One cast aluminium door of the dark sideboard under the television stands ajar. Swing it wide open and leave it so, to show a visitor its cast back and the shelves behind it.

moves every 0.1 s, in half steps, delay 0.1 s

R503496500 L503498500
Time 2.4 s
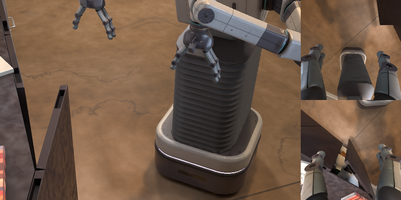C534 R457672609501600501590499456126t500425646i512574647m488574647e434653691 L544682554499600500410500543126t500575645i512426647m488426647e632655547

R499498496t500506500i500494500m500494500 L506498500
R492504488498498501500t500512500i500489500m500489500 L513496500e511492498
R478514474496496501500t500511500i500489500m500489500e499494493 L526498499e527484498
R465526459494492502500t500509499i500490499m500490499e500496487 L540498497e546478498
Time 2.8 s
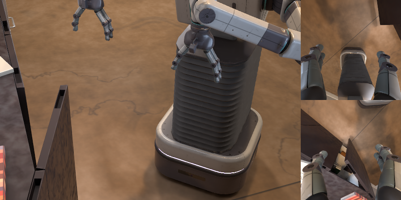C534 R456673607501600500590499457114t500434646i512565647m488565647e434654690 L545682554500600500410500543126t500575645i512426647m488426647e633655547

R453530445488488505500t500507500i500489500m500489500 L550498497e555476500
R445536436485484505500t500506500i500490500m500490500 L556496494e562474502
R444536438481482506500t500506500i500495500m500495500 L556498494e559474505
R449540441480478507500t500506500i500497500m500497500 L554496496e559474507
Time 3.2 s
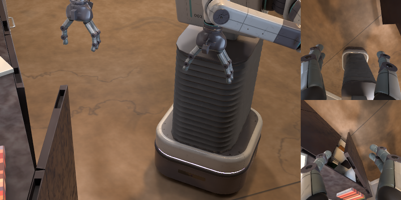C534 R445681595499600493594498465093t500443646i512553647m488553647e434654688 L555682553499600500410500543126t500575645i512426647m488426647e644649547

R455544444478476508500t500504501i500493500m500493500 L546496498e546478508
R459546449478476508500t500498500i500499500m500499500 L533496498e532482507
R464556449477476507500t500501500 L518498500e517490504
R471562451477476507500e504532502 L508498501
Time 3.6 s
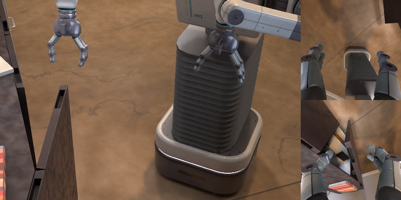C534 R436690583497597478598499482086t500446646i512549647m488549647e434657688 L563682552500600500410500543126t500575645i512426647m488426647e654644549

R479564457480478507500
R489562465484482506500
R494546474488488505500
R497530484
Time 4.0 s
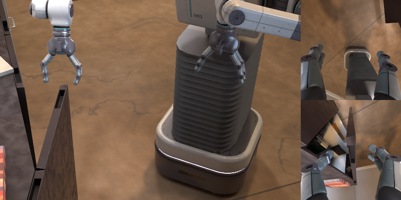C534 R432704574498594466600501496086t500447646i512551647m488551647e435662688 L563682552500600500410500543126t500575645i512426647m488426647e655644549

R501514492
hold
R503498500
hold
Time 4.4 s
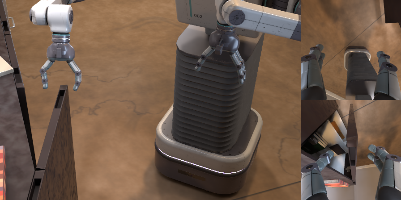C534 R431707572498593464600501498086t500447646i512551647m488551647e435664688 L563682552500600500410500543126t500575645i512426647m488426647e655644549

hold
hold
hold
R504492502 L504496502
L504494502
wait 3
R502504490t500505500i500495500m500495500
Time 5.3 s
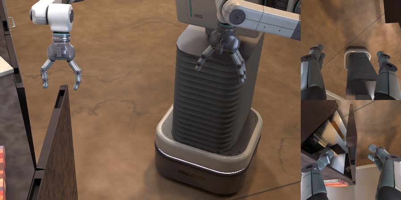C534 R432707572498593464600501498086t500447646i512551647m488551647e435663688 L564681552500600500410500543126t500575645i512426647m488426647e655643549

R503514482t500510500i500490500m500490500
R503526479499500498500t500511500i500489500m500489500
R504532483t500508500i500488500m500488500
R503532492t500505500i500488500m500488500
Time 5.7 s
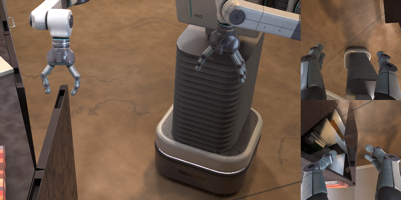C534 R432711568499593464600501498067t500457646i512541647m488541647e436665685 L564681552500600500410500543126t500575645i512426647m488426647e655643549

R505526496t500504500i500488500m500488500
R503516500t500508500i500488500m500488500
R506508500t500512500i500489500m500489500
R513500500500502500500t500512500i500494500m500494500
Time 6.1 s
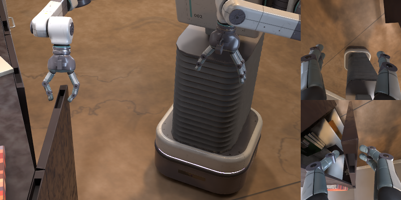C534 R432716567499593463600501498046t500464646i512527647m488527647e436667684 L564681552500600500410500543126t500575645i512426647m488426647e655643549

R526496499500506500500t500503499i500498499m500498499
R546496498500512497500t500509497i500492498m500492498
R566498497502516496500t500502499i500499500m500499500
R587498491503520495500t500514497i500494499m500494499
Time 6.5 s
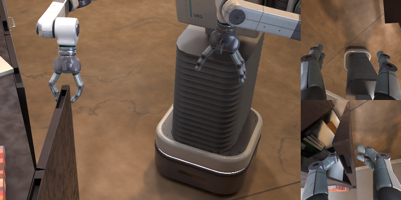C534 R438717567498593464600499492032t500471645i512520646m488520646e436668684 L563681552500600500410500543126t500575645i512426647m488426647e655643549

R602496484503524492500t500521493i500489496m500489496
R608496476503526492500t500523491i500485494m500485494e510516441
R613498469502528490500t500499501i500504501m500504501e515518429
R615498459501528492500t500497503i500505502m500506502e522522418
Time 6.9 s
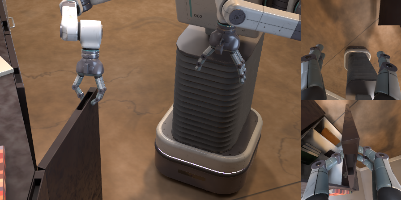C534 R458717564496594467597495475021t500480644i512518645m488517645e438670676 L564681552500600500410500543126t500575645i512426647m488426647e655643549

R614496452501526492500i500505502m500506502
R608494447501524492500t500498502i500503501m500503501
R602490441499524490500t500499500i500501500m500501500
R598494440497524490500t500501499i500499500m500499500
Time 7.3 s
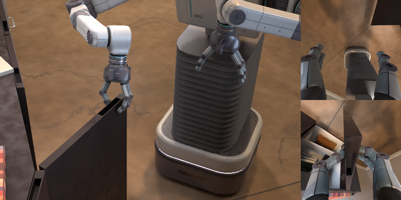C534 R481717554496595468590489457030t500475647i512523647m488523647e443675660 L564681552500600500410500543126t500575645i512426647m488426647e655644549

R594496438497524490500
R587498433496524493500t500503499
R582498424493524492500
R576498419492522491500
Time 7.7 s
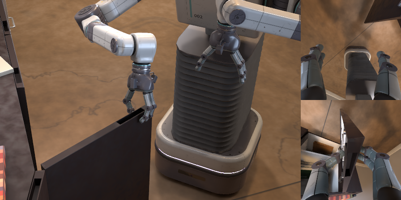C534 R500717540497594467580482442029t500476646i512522647m488522647e454678641 L564681552500600500410500543126t500575645i512426647m488426647e655644549

R569500415492522491500
R566498404491522492500i500499499
R562498400490522495500
R551494396489520496500
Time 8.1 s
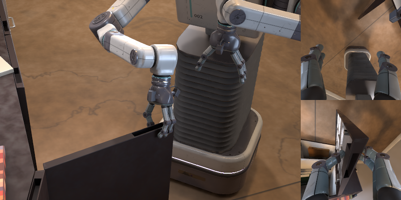C534 R515717521497593463568475431028t500477646i512523647m488522647e470678626 L564681552500600500410500543126t500575645i512426647m488426647e655644549

R542492395486520496500
R530492406486518496500
R522492421487516498500i500497499
R513492436490514498500i500495499
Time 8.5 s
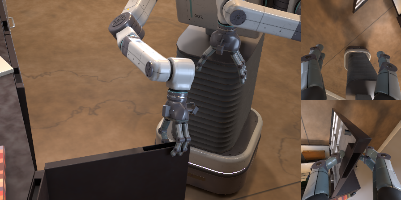C534 R524717500493590457557468424030t500476646i512525647m488522647e488673613 L564681552500600500410500543126t500575645i512426647m488426647e655644549

R507494452492510499500
R502494469i500493498
R500494484496502501500t500503499
R498496494i500492498
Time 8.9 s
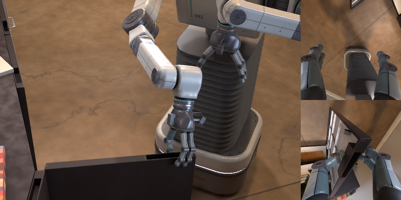C534 R526717491491588454552465422031t500476646i512525648m488522647e500667607 L564681552499600500410500543126t500575645i512426647m488426647e655643549

R497496500497500500500i500491497
Rt500504499
Ri500490497
R497494505t500501499i500493497m500503500
R497486505t500494499i500500497m500509500
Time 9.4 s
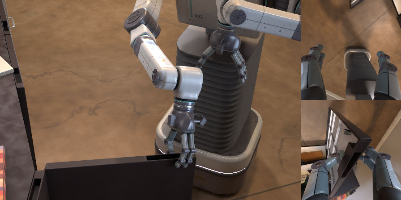C534 R526717490491588453551464422031t500476646i512525647m488522647e502666606 L564681552499600500410500543126t500575645i512426647m488426647e655643549

R497476505t500487499i500507497m500514499
R498456504t500480499i500515499m500517500
R498442507t500479500i500522501m500518500
R493422516t500481500i500523501m500519500
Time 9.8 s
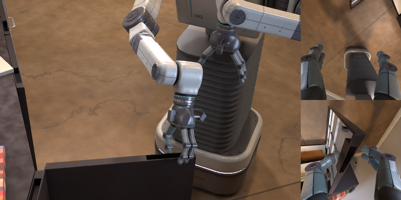C534 R526711490491588453551464422059t500460645i512534645m488537647e501665606 L564681552500600500410500543126t500575645i512426647m488426647e655643549

R488414532500496500500t500485501i500520501m500518500
R483414548500486500500
R481428564500476500500
R477448578500468500500t500499500
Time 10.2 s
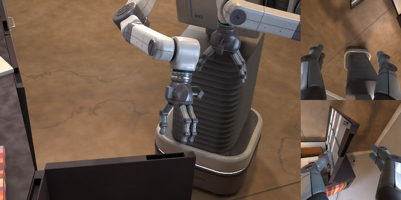C534 R523695497493588452556464426098t500442646i512556647m488556647e492662608 L564681552499600500410499543126t500575645i512426647m488426647e655644549

R476464586502466499500
R474476596502468499500
R475484597502472499500
R472488600502478499500
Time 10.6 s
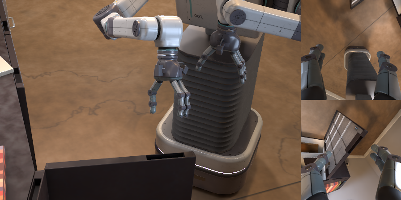C534 R518688514504587451571463440098t500442646i512557647m488558647e474667618 L564681552499600500410500543126t500575645i512426647m488426647e655644549

R471490601503482500500
R476490592503486500500
R481490579502490499500
R487492559502494499500
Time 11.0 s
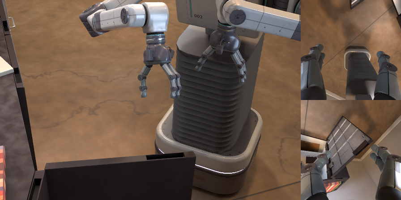C534 R513686533510587453578464449099t500442646i512557647m488558647e460671631 L564681552499600500410500543126t500575645i512426647m488426647e655644549

R490498538
R496498520
R498498507500498500500
hold
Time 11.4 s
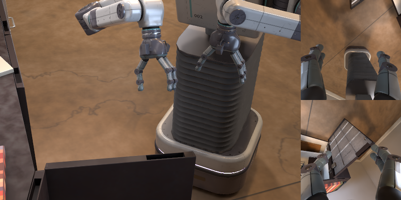C534 R511686540511588453579464451099t500442646i512557647m488558647e456673637 L564681552500600500410500543126t500575645i512426647m488426647e655644549

hold
hold
hold
R500498503
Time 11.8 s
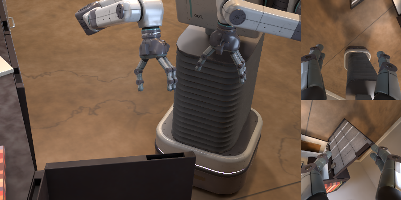C534 R511686540512588453579464451099t500442646i512557647m488558647e456673637 L564681552500600500410500543126t500575645i512426647m488426647e655644549

hold
hold
R500496503
hold
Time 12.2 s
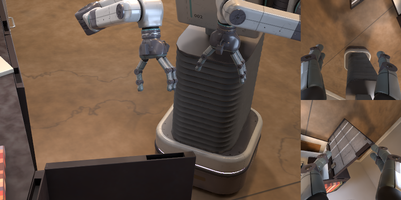C534 R511686540512588453579464451099t500442646i512557647m488558647e455673637 L564681552500600500410500543126t500575645i512426647m488426647e655644549

hold
hold
hold
hold
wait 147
done
